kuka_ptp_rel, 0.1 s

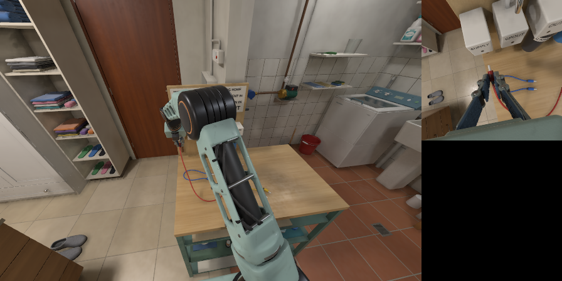R joints -22 38 -2 79 -13 40 30, 690 202 248, 44 -1 -90, -1 -100 0, 13. Torso joints 430. Base. Head -9 35. Camera 7 122 743, 80 -12 -58, -15 -99 0

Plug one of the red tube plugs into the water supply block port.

PTP_REL {A1 -0.14, A2 0.59, A3 0.11, A4 -0.94, A5 -0.01, A6 0.48, A7 -0.09}
GRIP(0.0)
